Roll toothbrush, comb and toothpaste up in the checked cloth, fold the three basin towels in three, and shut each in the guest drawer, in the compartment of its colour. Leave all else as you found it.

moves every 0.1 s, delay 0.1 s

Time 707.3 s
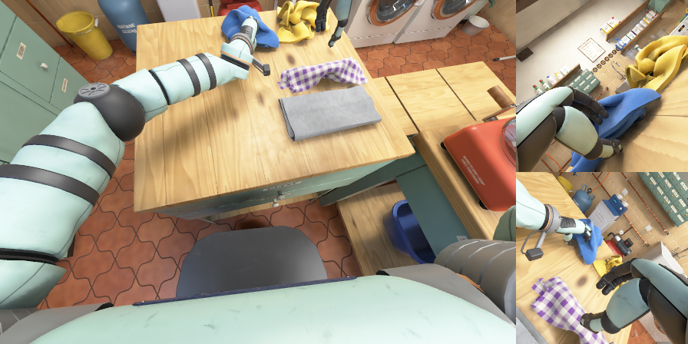C570 R543562351497600500471499596040t513513604i518565605m504566605e607520284 L498591395511575565487566426034t513484604i518438605m503438605e441560296 E494554

hold
Lt500499500
L499498497t500494499i500504499m500502499
L499499497t500498500i500502500m500502500
L498499497t500496500i500504500m500505500
L498499496t500497501i500503501
Li500504500m500504500
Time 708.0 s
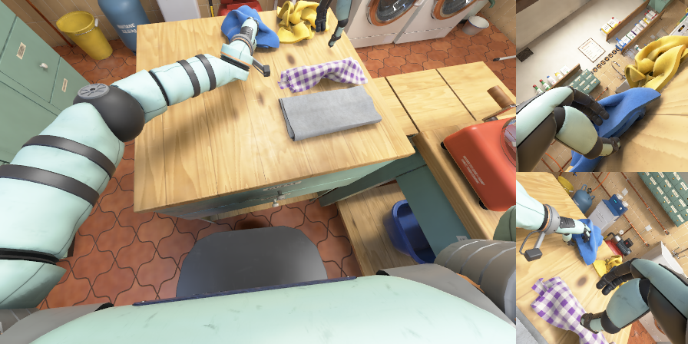C570 R543562351497600500471499596040t513513604i518565605m504566605e607520284 L498591394511575565487566426028t513481604i518440605m503440605e440560296 E494554

L499499497t500496500i500505500m500505500
L499499497t500495500i500506500
L498499497t500495500m500505500e501497501
L498499496t500495500i500505500m500505500
L499499496t500495500i500506500m500505500
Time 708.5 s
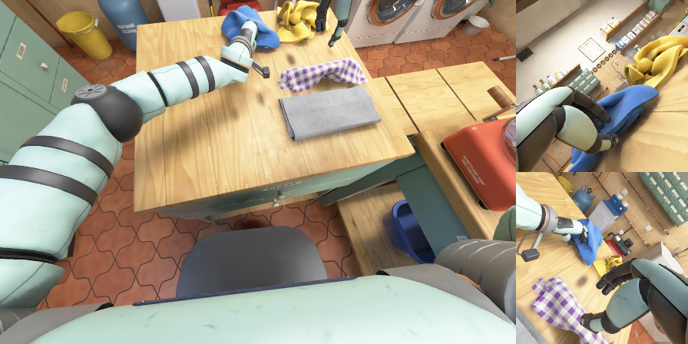C570 R543562351497600500471499596040t513513604i518565605m504566605e607520284 L498592393511575565487566426016t513475605i518447606m503446605e439560296 E494554

L499499496t500495500i500506500m500505500
L499499497t500495500i500506500m500505500
Lt500494500i500506500m500505500
Lt500494500i500507499m500506500
Lt500493499i500508498m500506499
